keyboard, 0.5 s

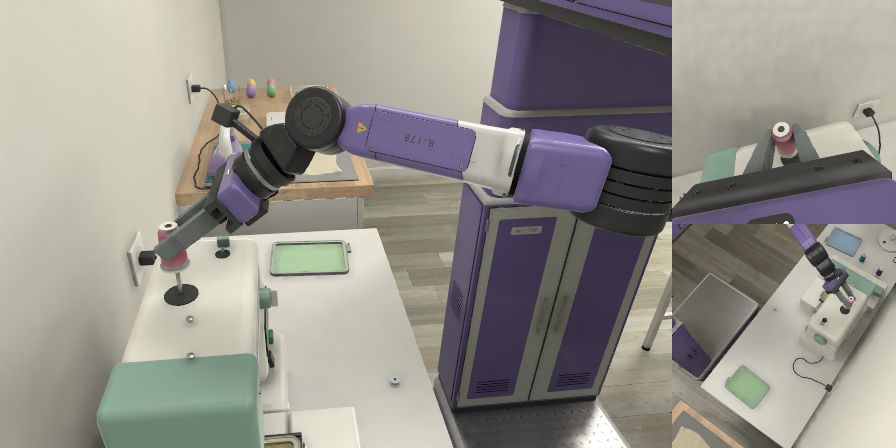R -220 366 586, -79 62 -5, -6 -1 100, 31. Camera 1537, 0 50 87, 100 0 0

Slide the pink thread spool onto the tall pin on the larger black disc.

> a1 f7 x31
